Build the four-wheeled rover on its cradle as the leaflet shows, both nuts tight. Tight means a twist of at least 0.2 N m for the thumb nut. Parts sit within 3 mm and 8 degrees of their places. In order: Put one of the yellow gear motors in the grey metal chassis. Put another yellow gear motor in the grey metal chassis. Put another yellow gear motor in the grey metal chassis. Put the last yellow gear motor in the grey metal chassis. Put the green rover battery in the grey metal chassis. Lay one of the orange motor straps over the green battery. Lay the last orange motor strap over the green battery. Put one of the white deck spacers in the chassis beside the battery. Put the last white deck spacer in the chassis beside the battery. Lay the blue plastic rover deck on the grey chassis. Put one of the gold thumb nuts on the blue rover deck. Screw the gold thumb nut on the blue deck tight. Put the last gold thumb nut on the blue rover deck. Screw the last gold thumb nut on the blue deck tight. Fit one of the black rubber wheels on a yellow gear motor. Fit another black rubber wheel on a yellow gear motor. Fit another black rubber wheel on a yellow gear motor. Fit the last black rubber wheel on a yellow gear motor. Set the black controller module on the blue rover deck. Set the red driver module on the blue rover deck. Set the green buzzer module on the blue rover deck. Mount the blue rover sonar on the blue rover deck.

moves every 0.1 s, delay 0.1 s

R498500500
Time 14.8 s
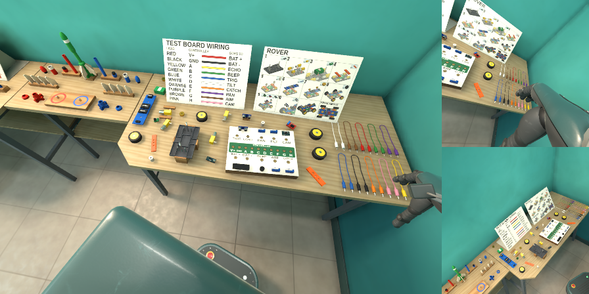C559 R604617283500600501547500588096t515488623i521606624m504606625r487607622l472604602e612540186 E528558

Rm500498500
Ri498500500m500481499r500489501l500498501
Ri496500500m500456485r500458494l502476507
Ri495500500m502446462r502437467l506446496
Rm502461457r503451448l507440468
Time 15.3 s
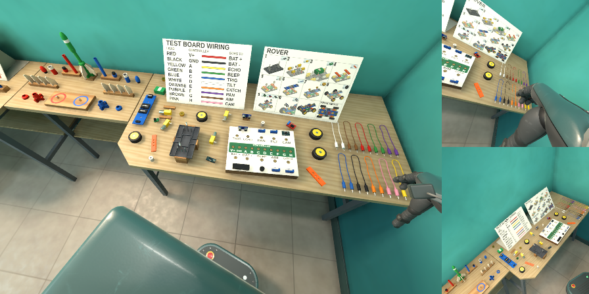C559 R604617283500600501547500588091t515488623i519605624m504582622r487588622l472597606e612540186 E528558

Ri498500500m502484470r502479458l505463455
Rl501490466
Rm500499494
Ri500499500m500500496r500501495l500501494
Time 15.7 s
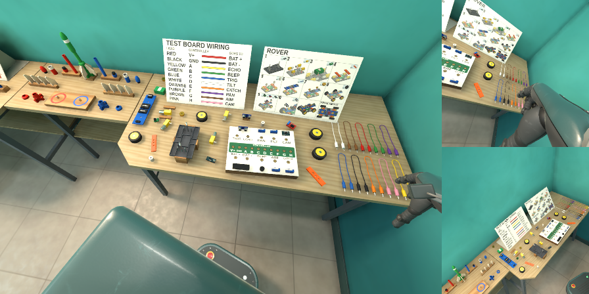C559 R604617283500600501547500588072t515488623i515605624m506544578r490539571l479538566e612540186 E528558

R504496505499502499500t500506501i500494501
R512490512498506497500t500511501i500491501l501501498
R517485508499511498500t500508501i500491501
R519479495500515500500t500506500
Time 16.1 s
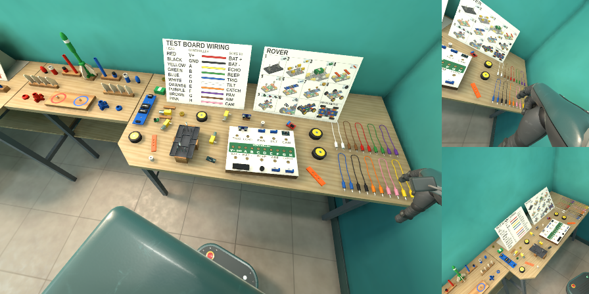C559 R606615286502600499551500586062t515494624i515599625m506544575r490540566l479539560e613535191 E528558

R513483483502514501500t500505501i500494501
R503495481502509502500t500512501i500488501m500500497r500500498l500500498e496530472
R497503488501505502500t500501500i499500500m500499500r500499500l500499500e497520485
R497503497t500497499m500500501r500500501l500500501e499507495
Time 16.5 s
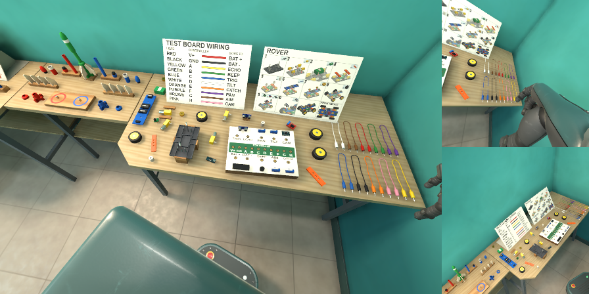C559 R612610281500600501566499575048t515503625i515589626m506544574r490540566l479539559e611542182 E528558

Rr500500501l500500501e500502498
hold
R498500500
hold
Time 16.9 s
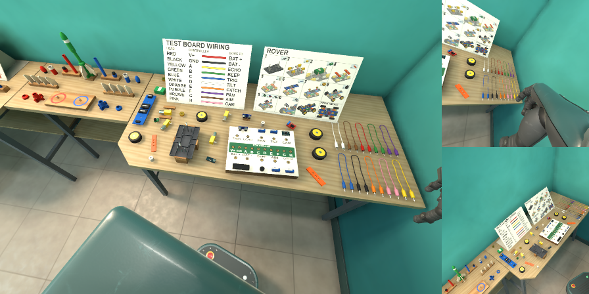C559 R612611280499600501567500574053t515500624i515593626m506544575r490540566l479539560e611543181 E528558

B501501501
B506507510
B514517527
B522528544
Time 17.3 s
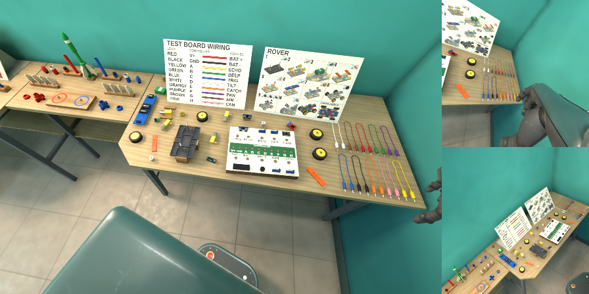C558 R612611280499600501567500574053t515500624i515593626m506544575r490540566l479539560e610543182 E528558

B529536557
B533542565
B534544567
B532541564
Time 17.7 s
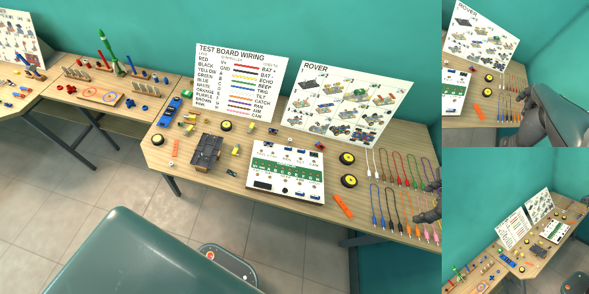C559 R611611280499600501567500574053t515500624i515593626m506544575r490540566l479539560e610543182 E528558

B527535555
B520526541
B512515524
B506506510
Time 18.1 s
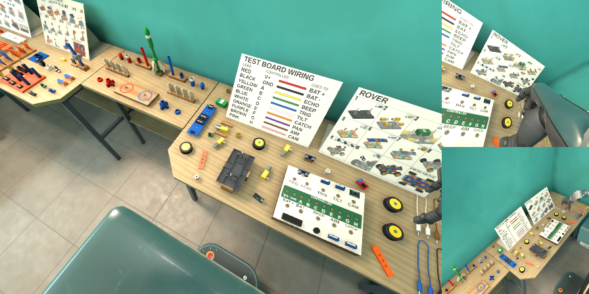C559 R612611279499600500567500574053t515500624i515593626m506544575r490540566l479539560e611543179 E528558

R500499496501500500500 B509504512
B519510527
B532519546
B542526559
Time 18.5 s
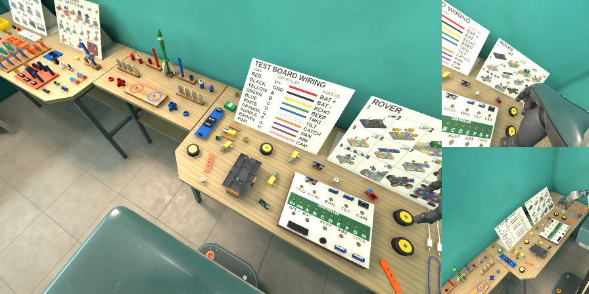C558 R612610281499600502567499574053t515500624i515593626m506544575r490540566l479539560e611544184 E528558

B547529566
R498501505 B547529566
B542527561
B535522550
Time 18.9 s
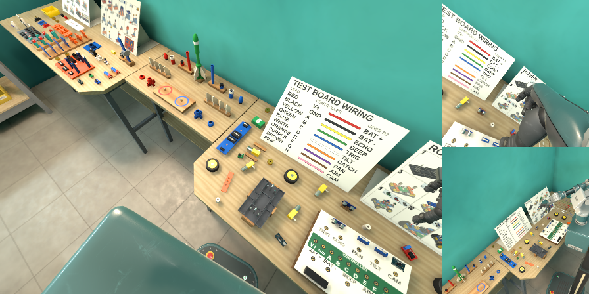C559 R611611280499600501567500574053t515500624i515593626m506544575r490540566l479539560e610543180 E528558

B525516537
B514508520
hold
hold
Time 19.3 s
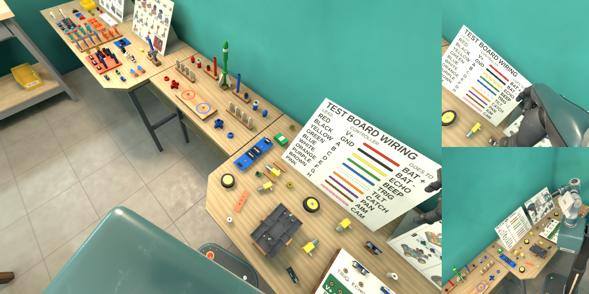C559 R612611279499600501567500574053t515500624i515593626m506544575r490540566l479539560e611543178 E528558

hold
hold
hold
hold
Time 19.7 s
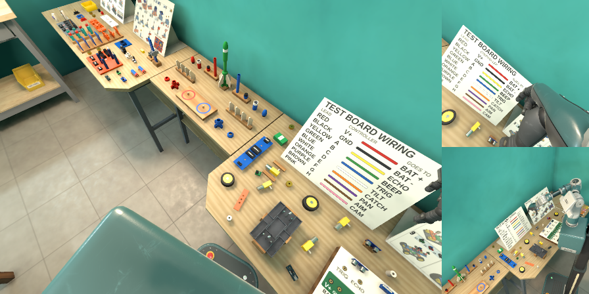C558 R612610280499600501567499574053t515500624i515593626m506544575r490540566l479539560e611544182 E528558

hold
hold
hold
R498501501
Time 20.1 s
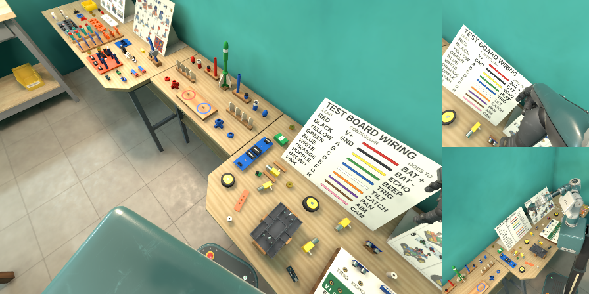C559 R612611280499600501567500574053t515500624i515593626m506544575r490540566l479539560e611543181 E528558

R498505501e500507500
R498511501e500513499
R498518500e500518499
R498523500e500521500
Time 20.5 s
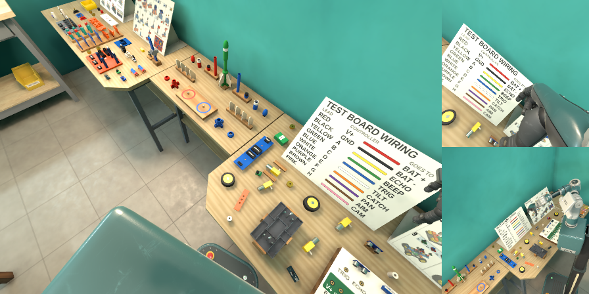C559 R612611280499600501567500574053t515500624i515593626m506544575r490540566l479539560e611544181 E528558

R498524501e500524500
R499522501e500524500
R499519501e500521499
R498519501e500520500
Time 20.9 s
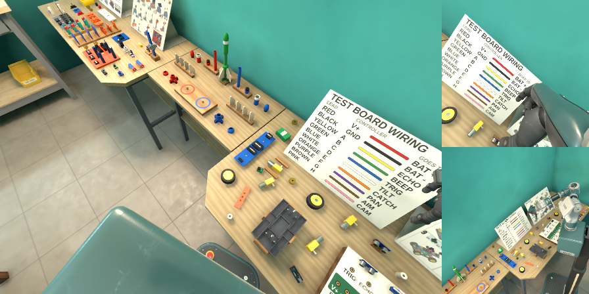C559 R612612280499600501567500574053t515500624i515593626m506544575r490540566l479539560e611545181 E528558

R498520501e500521500
R498519501e500521499
R498517501e500520499
R498517500e499519499
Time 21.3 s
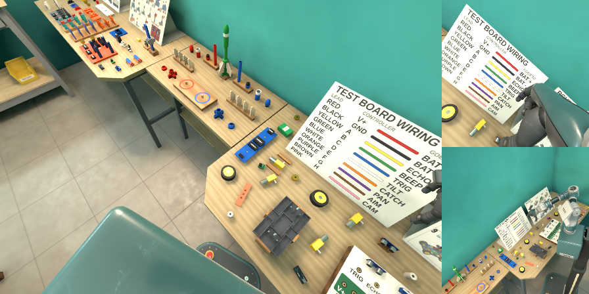C559 R612613280499600501567500574053t515500624i515593626m506544575r490540566l479539560e611545181 E528558

R498520500e499521499
R498521501e500523499
R499521501e500523500
R499521501e500522500
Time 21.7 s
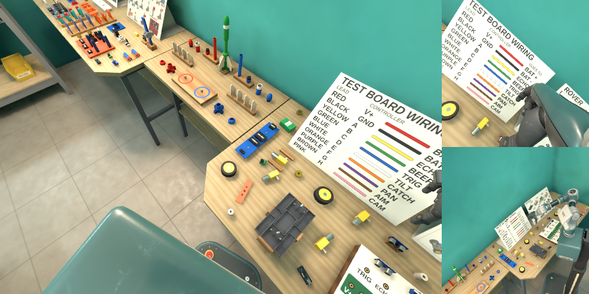C559 R612612280499600501567500574053t515500624i515593626m506544575r490540566l479539560e611544181 E528558

R498521501e500522499
R498520500e499522499
R498518500e499522499
R499514501e499518499
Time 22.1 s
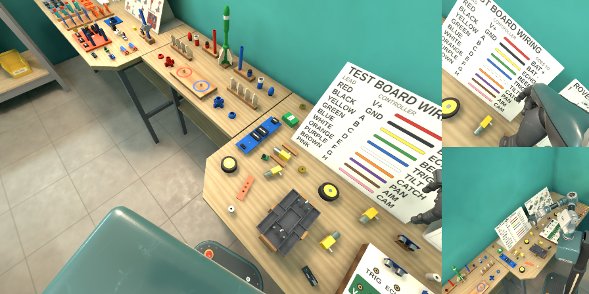C559 R612612280499600501567500574053t515500624i515593626m506544575r490540566l479539560e611544181 E528558

R499508501
hold
hold
hold
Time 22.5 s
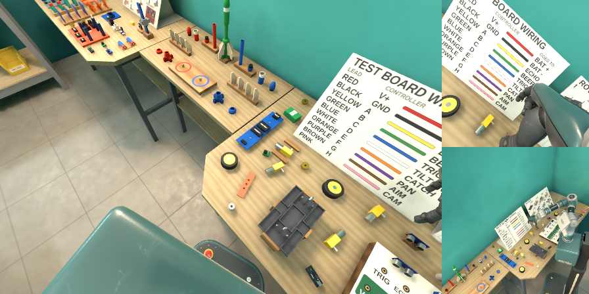C559 R612610280499600501567500574053t515500624i515593626m506544575r490540566l479539560e611543181 E528558

hold
R505502493500503500500e497491495
R510507486500506500500e494484494
R507523489500509499500
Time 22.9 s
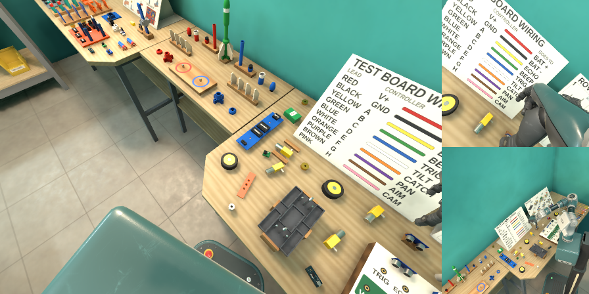C559 R614612278499600501569500572053t515500624i515593626m506544575r490540566l479539560e610543180 E528558

R501541494499512499500
R494542504499511500500e498599501
R486531514499509500500e493594513
R479521522500507499500
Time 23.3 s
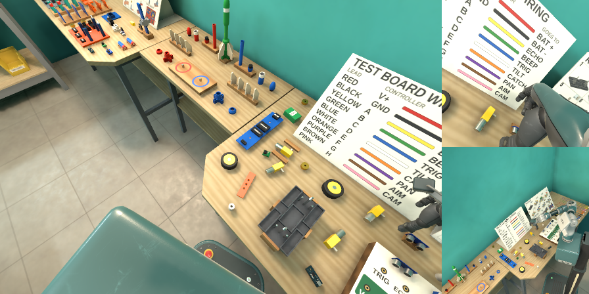C559 R614626277499600500579501561053t515500624i514593626m506544575r490540566l479539560e610564179 E528558

R480517519500504499500
R489514510499502499500e492531511
R497509502e494515502
hold
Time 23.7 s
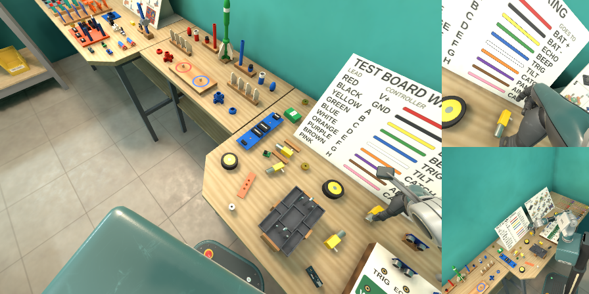C559 R608633283500600500582500557053t515500624i514593626m506544575r490540566l479539560e607589187 E528558

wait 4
R498499500
R497499500
hold
hold
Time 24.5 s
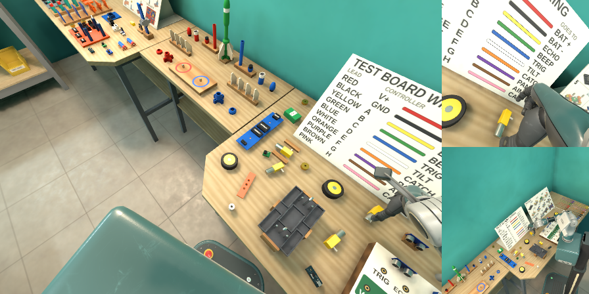C559 R608634283500600499583500557053t515500624i514593626m506544575r490540566l479539560e606590188 E528558

hold
R499506498501501500500
R499514496
R499521495500502500500
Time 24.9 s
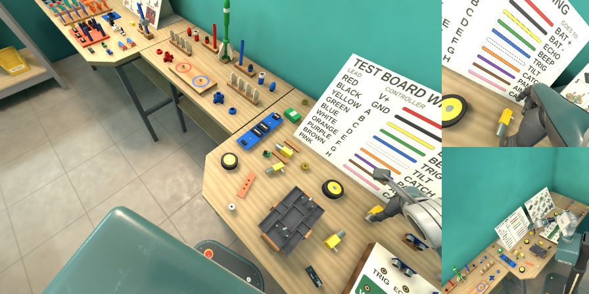C559 R608636283500600500583500556053t515500624i514593626m506544575r490540566l479539560e605591187 E528558

R499523496500502500500
R498519497
R498511499
R499505500
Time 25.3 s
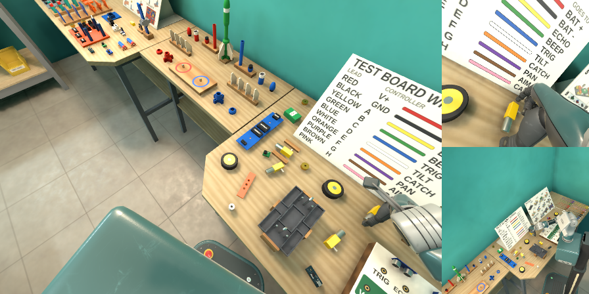C559 R608644281500600500584500554053t515500624i514593626m506544575r490540566l479539560e603593185 E528558

R499501500
hold
hold
Rt500506500i501496500
hold
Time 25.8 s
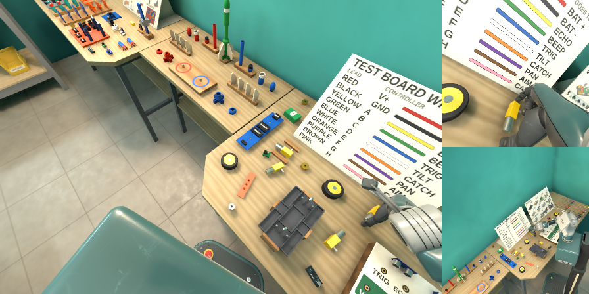C559 R608645281500600500584500554053t515500624i515593626m506544575r490540566l479539560e603594185 E528558

Rt500506500i500496500
Rt500506500i500496500
Rt500505500i500496500
Rt500505500i500496500
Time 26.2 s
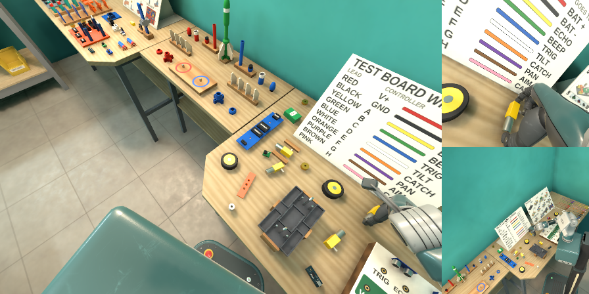C559 R608645281500600500584500554042t515508624i515587626m506544575r490540566l479539560e603594185 E528558

Rt500505500i500496500
Rm500500499
Rt501512499i501488499m500500497r500500497l500501498
Rt501520498i501480498l501500497
Rt501521498i501478498m500500497r500500497l501501497
Rt501523497i502477497m500500497r500500497l501501498
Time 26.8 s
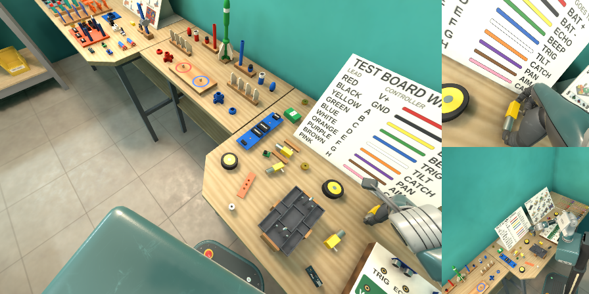C559 R608645281500600500584500554037t515512624i515584625m506544572r490540564l479539557e603594185 E528558

Rm500500497r500500497l501500498
Rm500500497r500500497l500500498
Rm500500497r500500497l500500498
R499496500
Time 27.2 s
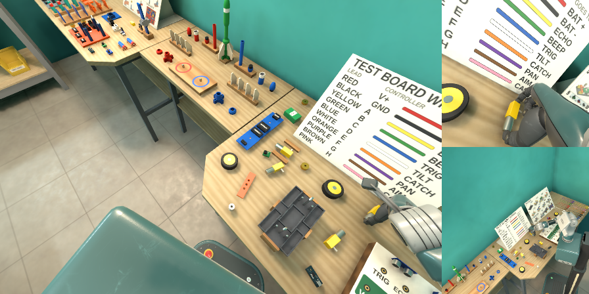C559 R608645281500600500584500554037t515512624i515584625m506544568r490540560l479540554e603594185 E528558

R499488500m500500497r500501497l500501498
R493478503500492500500
R483470508499477501500m500500497l500501498
R475468511498467502500
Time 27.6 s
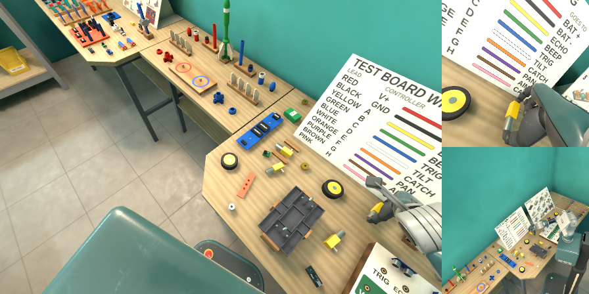C559 R606639282500600500579500562037t514512624i515584625m506544565r490541557l478541552e604591185 E528558

R471472513497463502500m500501498r500501499l500501499
R468478513497462502500
R468481512498461502500
R468483511498461502500t503523496r499502499
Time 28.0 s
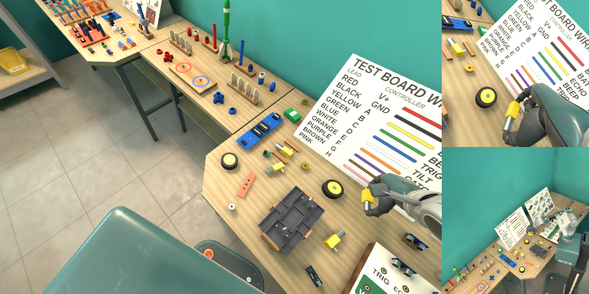C559 R594628287499600495535505593038t515512624i515584625m506545562r490542556l478542551e609583187 E528558

R468484510498462501500
R467485509498462501500
R467486507498462501500
R467487506499462500500
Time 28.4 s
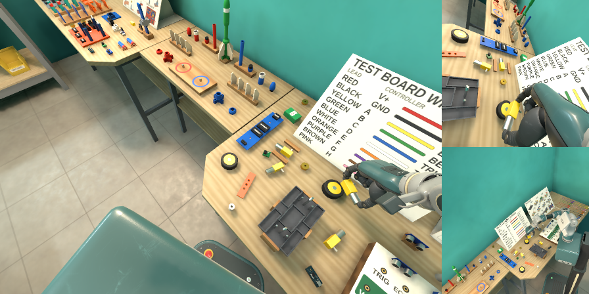C559 R581621291502600491480509598038t516512624i515584625m506545562r490543556l478542551e610584194 E528558

R467488505499462500500
R467488503499462500500
R467488502500462500500
R466490500500462501500t501523497
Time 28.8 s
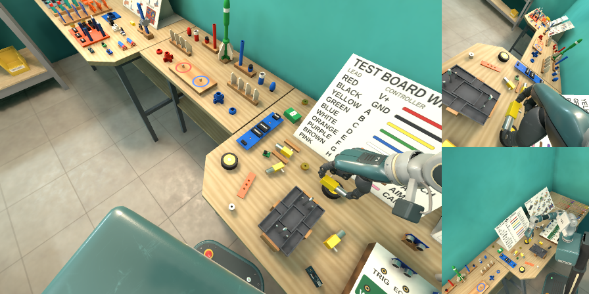C559 R567616293507599493431510571038t516512624i515584625m506545562r490543556l478542551e611590207 E528558

R465491497500462501500
R464492495500462501500
R463493492500463501500
R463496489500463501500
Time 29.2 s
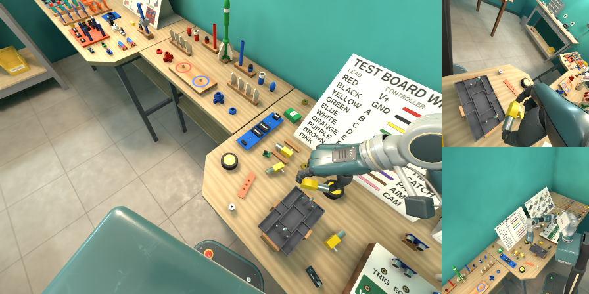C559 R552613291509600498403509523038t516512624i515584625m506545562r490543556l478542551e608594223 E528558

R463499485499462502500
R464506480499462503500e490504528
R466515475499463503500e493501520
R473526476498466503500e496499513
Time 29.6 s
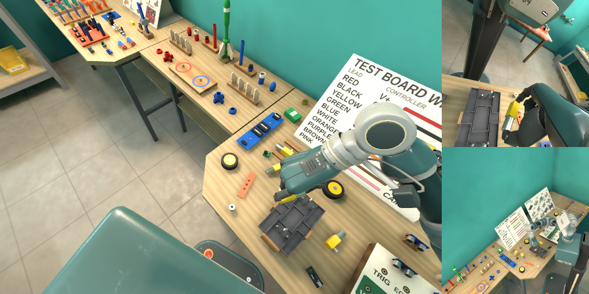C559 R537614284506600502406507467038t516512624i515584625m506545562r490543556l478542551e604596237 E528558

R483537482498470503500t500523496e494506506
R492536489498479502500e493511500
R496524494499490501500
R498510498
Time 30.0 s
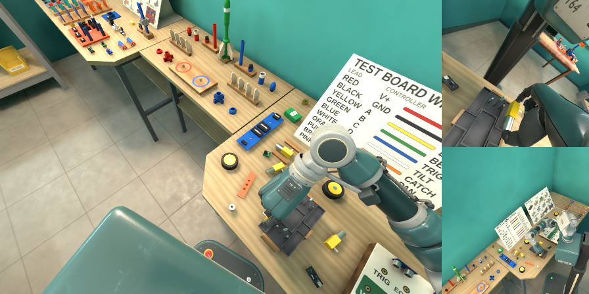C559 R531628277503600501425503434038t515512624i515584625m506545562r490543556l478542551e601599241 E528558

R499503500
hold
hold
hold
R498500499
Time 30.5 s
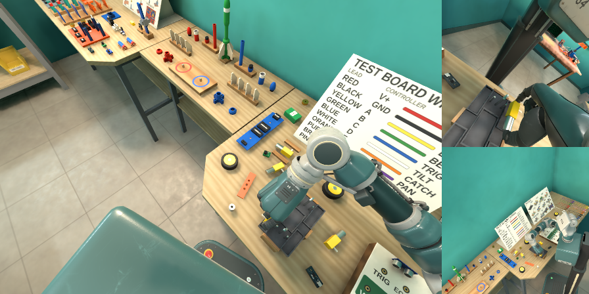C559 R531630277502600501425503434038t515512624i515584625m506545562r490543556l478542551e600600241 E528558

R497502498500501500500
R497504497499501500500
R497504496
R497504497
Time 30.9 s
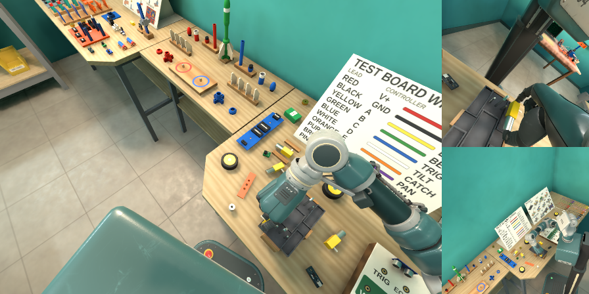C559 R531631277502600500425502434038t515512624i515584625m506545562r490543556l478542551e600601240 E528558

R498504498
R499505499
R499505500
R498505500
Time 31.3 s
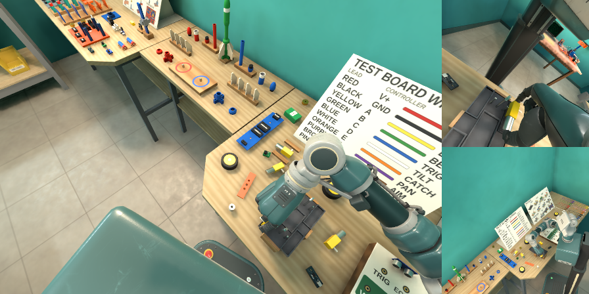C559 R530633276502600500425502434038t515512624i515584625m506545562r490543556l478542551e600601239 E528558

R498505500
R499504500500501500500
hold
R499500500500500500500
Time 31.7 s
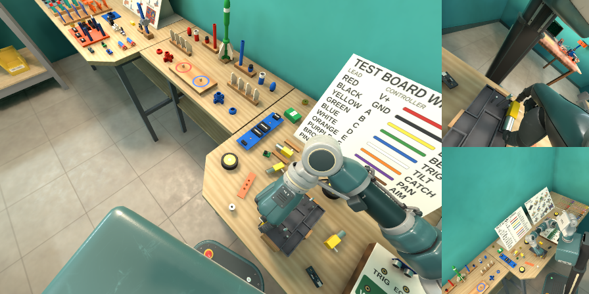C559 R530634276502600500424502435038t514512624i515584625m506545562r490543556l478542551e600602239 E528558

hold
hold
R499500499
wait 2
Rt502515499i501485499
Rt500504500i500496500
Rt500499500i500501500
Rt500499500i500501500
Rt500499500i500502500
Rt500498500i500502500
Rt500492500i500507500m500499503r500499502l500499501
Rt500493500i500505500m500499506r501496503l501498505
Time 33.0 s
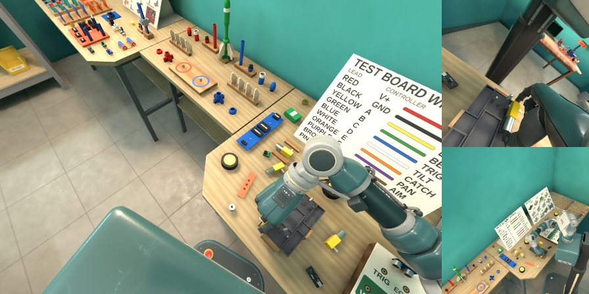C559 R530634276502600500424502435042t514509624i515587625m506545562r490543556l478542551e600602238 E528558

Ri500502500r500499505l500499503
Rt501499500m500500506r500499503l501499505
Rm500500506r500501505l501499504
hold
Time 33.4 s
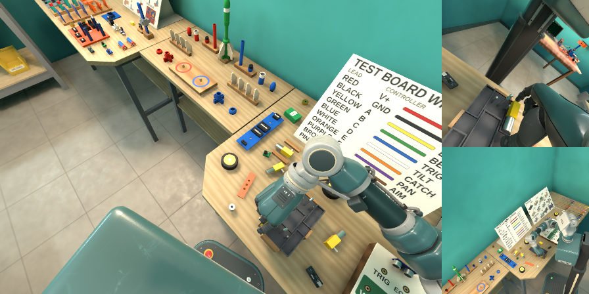C559 R530634276502600500424502435050t515502624i515591625m506544569r490541560l478540555e600602238 E528558

R499498500m500500503r500501503l500499502
R499493500r500500502
R500484502501501500500l500500501
R502472509503504503500r500499501
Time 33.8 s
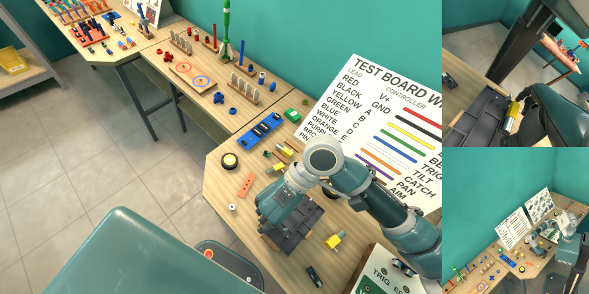C559 R530633276502600500424502435050t515502624i515591625m506544574r490541565l478539559e600602239 E528558

R507468520507508506500r500499501
R514479536512513509500
R519494549514515510500
R520506555512513508500
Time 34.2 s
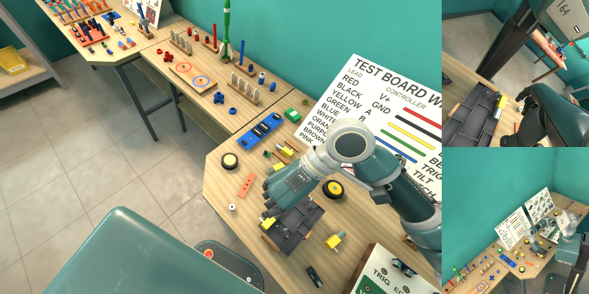C559 R533622285494599511417501444050t515502624i515591625m506544574r490540566l478539559e603597238 E528558

R518515556509509505500
R513525551505504502500
R509528540
R503522523
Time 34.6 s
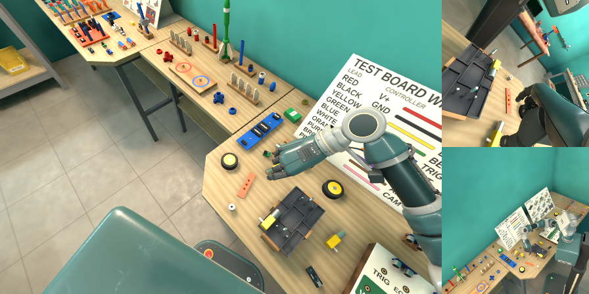C559 R541628309488596524410500456050t515502624i515591625m506544574r490540566l479539559e600600241 E528558

R499513508
R498506500
hold
R499500500
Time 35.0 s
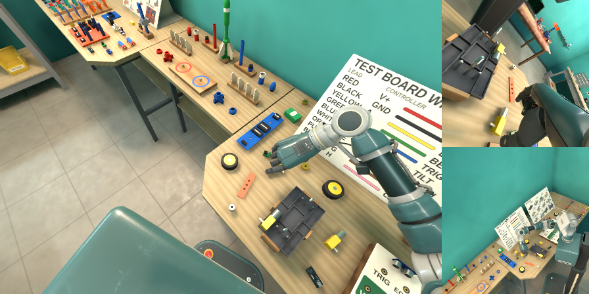C559 R542634315488596524410500456050t515502624i515591625m506544574r490540566l479539559e598601244 E528558

hold
R499502501
R498507502500501500500
R497514504500502501500
R496519505
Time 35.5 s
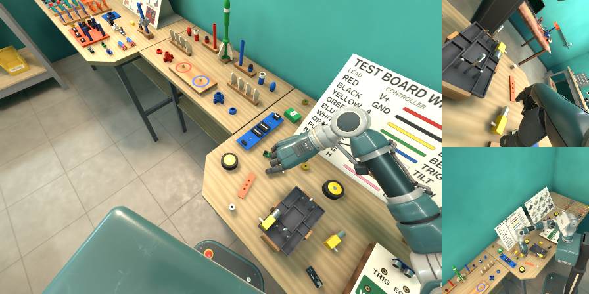C559 R542635315488596525410500456050t515502624i515591625m506544574r490540566l479539559e597602244 E528558

R497520505501501500500
R498515504
R498509502500501500500
R498504500
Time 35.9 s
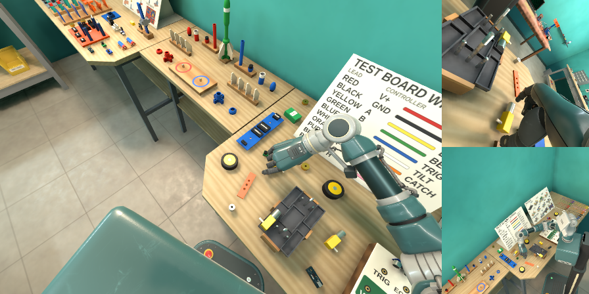C559 R541643317488596526409500458050t515502624i515591625m506544574r490540566l479539559e595605244 E528558

hold
hold
Rt500501500i500499500
Rt500505500i500495500
hold
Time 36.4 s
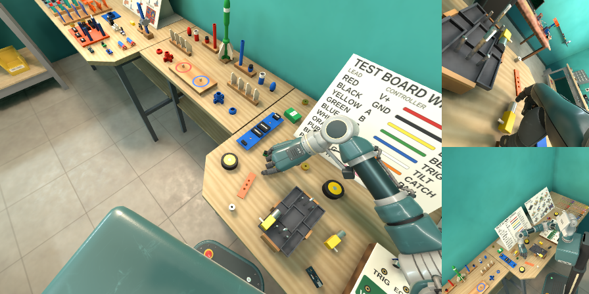C559 R541644318488596525409500458049t515503624i515590625m506544574r490540566l479539559e595605244 E528558

Rt500505500i500495500
Rt500504500i500495500
Rt500504500i500495500
Rt500499500i500500499
Rt500506500i500494500m500500499
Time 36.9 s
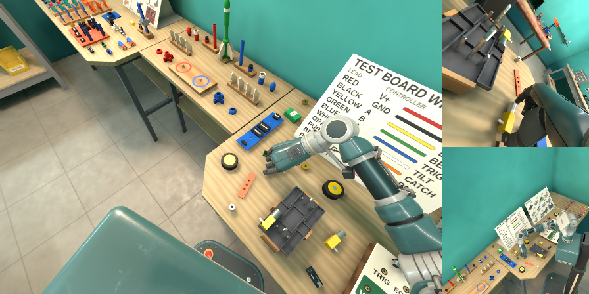C559 R541644318488596525409500458041t515508624i515584625m506544574r490540566l479539559e595605244 E528558

Rt500515499i501486499m500500497r500500497l500500497
Rt501523498i502478498l501500497
Rm500500497r500500497
Rt502523497i502477497m500500497r500500497l501501498
